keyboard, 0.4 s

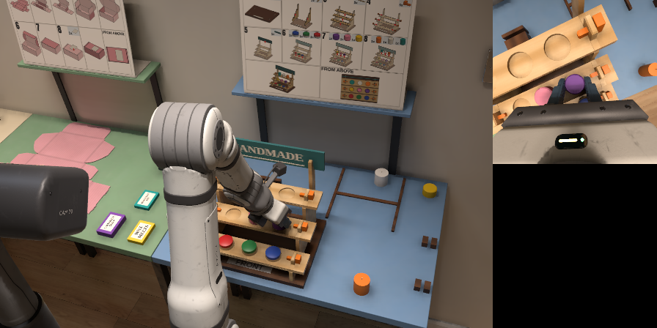R -19 960 878, 31 88 35, 75 0 -66, 37. Base. Camera 1090, -7 66 75, 99 11 0

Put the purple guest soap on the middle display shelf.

> f1 z15
